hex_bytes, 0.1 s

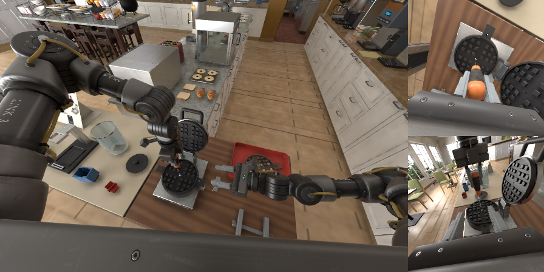R 49 513 215, -91 28 30, 31 0 95, 54. L -124 516 285, 0 100 -2, 12 2 99, 29. Base. Camera 1611, 0 78 63, 100 0 0

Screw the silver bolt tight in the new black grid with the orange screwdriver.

8008008008008008008307F37F9800806812AD0FFD800800800
